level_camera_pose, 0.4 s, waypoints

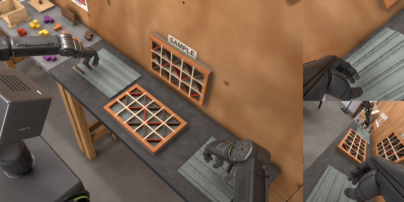R 198 864 452, 0 100 0, -57 0 82, 14, tips 13 26 104, 20 53 105, 5 53 105, -9 33 55, -17 33 50. L -261 937 966, 0 100 -1, -61 -1 -79, 15, tips 12 -25 105, 20 -53 105, 5 -53 105, -8 -34 56, -18 -33 50. Base. Camera 995, 0 78 63, 100 0 0
R549716363500600500443500582014t500500500i500500500m500500500r500500500l500500500 L435734492500600499439499421015t500500500i500500500m500500500r500500500l500500500 B500500500

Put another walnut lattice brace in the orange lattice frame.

L426738504501600500431500427016r500500499
